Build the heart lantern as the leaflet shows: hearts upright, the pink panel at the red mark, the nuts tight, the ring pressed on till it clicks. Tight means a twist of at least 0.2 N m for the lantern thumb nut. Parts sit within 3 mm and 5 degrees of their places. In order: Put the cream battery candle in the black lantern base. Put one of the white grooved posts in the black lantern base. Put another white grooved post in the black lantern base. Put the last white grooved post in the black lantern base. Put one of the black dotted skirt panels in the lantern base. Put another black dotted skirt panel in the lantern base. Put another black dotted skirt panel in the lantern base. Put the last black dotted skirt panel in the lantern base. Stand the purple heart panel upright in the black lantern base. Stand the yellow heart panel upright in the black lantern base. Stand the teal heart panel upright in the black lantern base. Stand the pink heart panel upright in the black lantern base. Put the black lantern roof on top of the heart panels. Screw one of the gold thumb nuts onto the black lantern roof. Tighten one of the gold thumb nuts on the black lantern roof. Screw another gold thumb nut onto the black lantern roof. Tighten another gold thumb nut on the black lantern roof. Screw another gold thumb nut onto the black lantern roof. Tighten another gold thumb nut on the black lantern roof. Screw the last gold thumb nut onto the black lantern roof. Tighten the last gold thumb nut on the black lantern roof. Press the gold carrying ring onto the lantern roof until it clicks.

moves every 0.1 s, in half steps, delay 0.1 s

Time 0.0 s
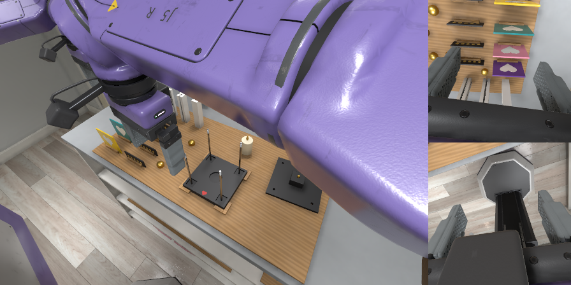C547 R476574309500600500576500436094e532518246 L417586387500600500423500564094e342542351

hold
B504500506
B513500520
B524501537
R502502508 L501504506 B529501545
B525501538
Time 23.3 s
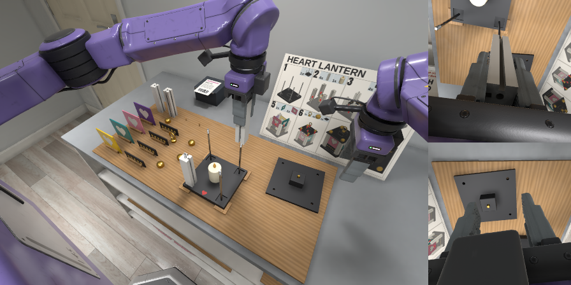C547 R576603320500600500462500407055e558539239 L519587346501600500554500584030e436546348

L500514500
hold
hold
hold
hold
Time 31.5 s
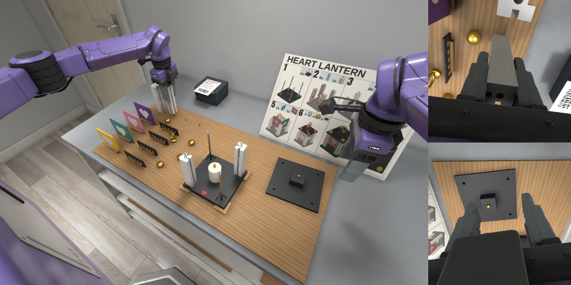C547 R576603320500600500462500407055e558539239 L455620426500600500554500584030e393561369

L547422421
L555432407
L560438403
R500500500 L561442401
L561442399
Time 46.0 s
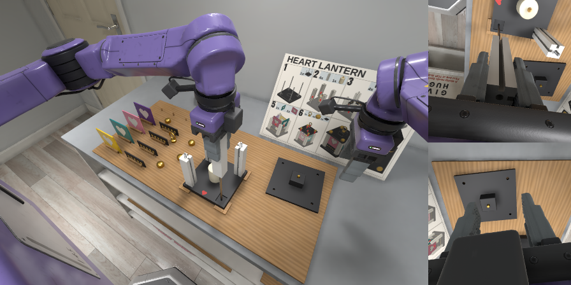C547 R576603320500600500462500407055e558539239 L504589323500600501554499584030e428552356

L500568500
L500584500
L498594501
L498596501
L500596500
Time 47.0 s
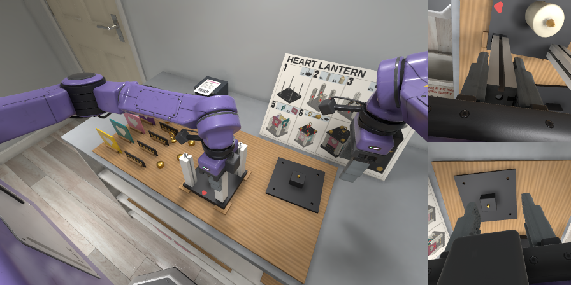C547 R576603320500600500462500407055e558539239 L504622323500600501554499584030e426571355

L500514500
hold
hold
hold
L500502500500500500517
hold
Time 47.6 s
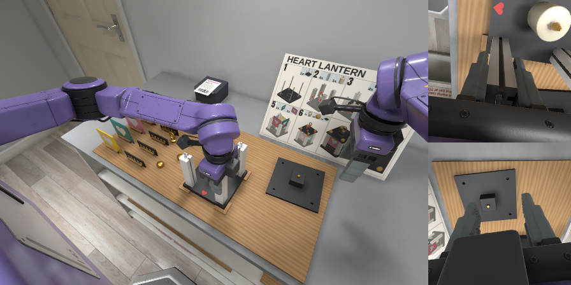C547 R576603320500600500462500407055e558539239 L504624323500600500554499584030e426572355

hold
hold
L500488500
L498470501
L500442500
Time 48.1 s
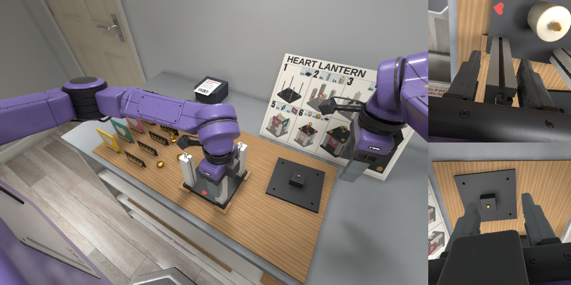C547 R576603320500600500462500407055e558539239 L504624323500600500554499584047e426572354

L498418501
L493402509
L482400526
L464420554500500500477
L447452581
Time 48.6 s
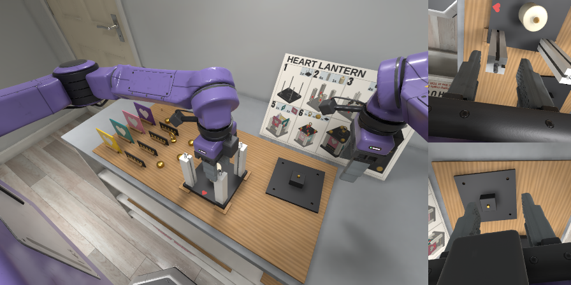C547 R576603320500600500462500407055e558539239 L501604327501600501554499584032e424561358

L433480602
L428496612
L426504612
L428516610
L429530607
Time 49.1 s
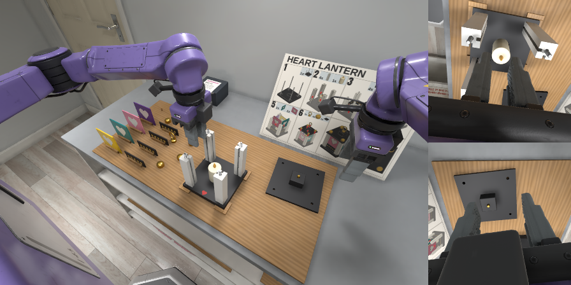C547 R576603320500600500462500407055e558539239 L486602349501600500554499584024e405559367

L432542604
L434550603501498502500
L434554603
L433558602
L433558602
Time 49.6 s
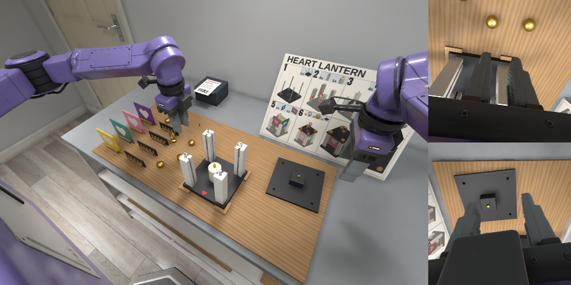C547 R576603320500600500462500407055e558539239 L473611369500600500554500584024e391562370

L433556602
L433556602e449522495
L433556602
L435558601
L443554589
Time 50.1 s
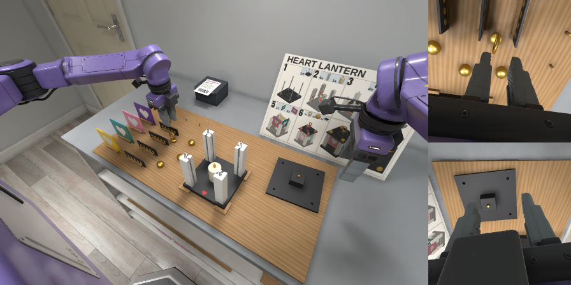C547 R576603320500600500462500407055e558539239 L458624391500600500554500584024e378566369

L455548568
L473534542
L486518520
hold
hold
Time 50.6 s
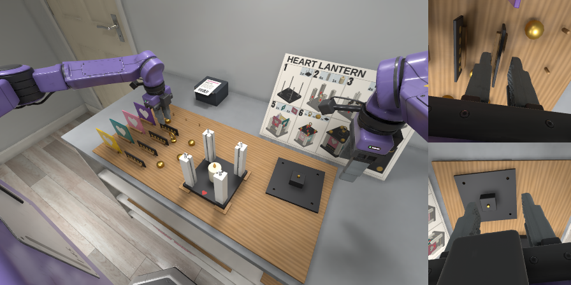C547 R576603320500600500462500407055e558539239 L451632403500600501554499584024e374568368

hold
L500512500
L500524500
L502540499
L502546499
L502544499
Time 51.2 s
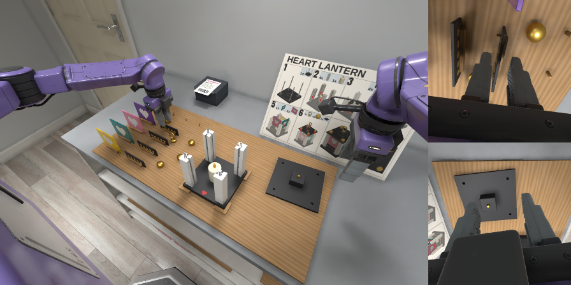C547 R576603320500600500462500407055e558539239 L451636403500600501554499584024e375571368

L502534499
L500518500500500500500
hold
hold
L500500500500500500476
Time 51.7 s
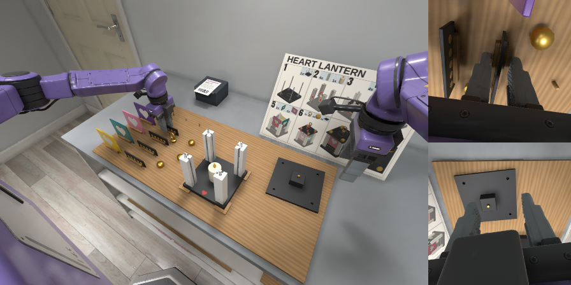C547 R576603320500600500462500407055e558539239 L451642402500600501554500584024e376573367

hold
L500502500
hold
hold
hold
L502480499
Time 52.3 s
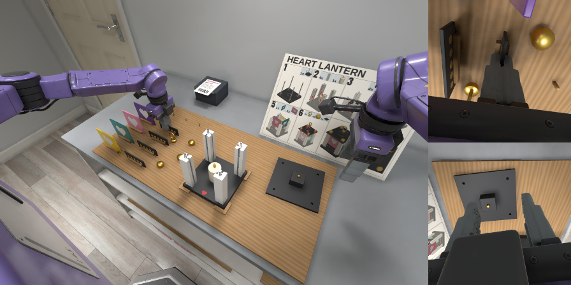C547 R576603320500600500462500407055e558539239 L451642402500600500554500584003e376573367

L505456496
L516422486
L532402471
L553396453
L567400439
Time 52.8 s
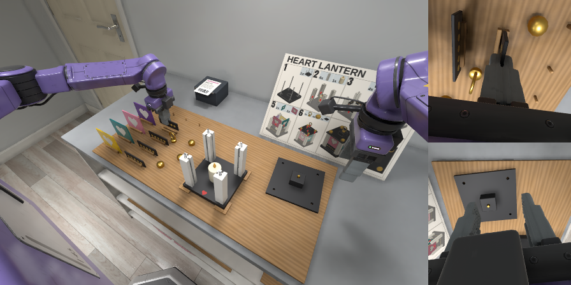C547 R576603320500600500462500407055e558539239 L454629400500600501553499584003e377566369

L577408431e556470507
L580410428e563472504
L580410428
L580408428
L579410426
